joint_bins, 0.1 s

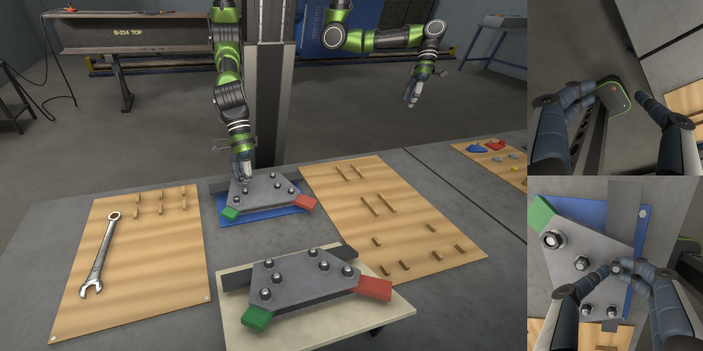R joints 9 -1 85 17 -44 154, 520 -265 55, 3 -1 -100, -99 -17 -3, 11, tips 0 -15 145, 12 15 146, -12 10 145. L joints 52 -6 108 40 -97 101, 349 452 164, -1 0 -100, 83 -56 0, 55, tips 0 37 146, 12 -35 146, -12 -36 146. Torso joints 843. Base. Camera 1085 -386 537, -73 25 -63, 29 96 4

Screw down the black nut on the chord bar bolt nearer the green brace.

133 130 125 150 115 88 29 128 126 128 128 129 128 128 129 128 128 128 128 128 128 128 112 128 128 128 128 128 128 128 128 128 128 128 128 128
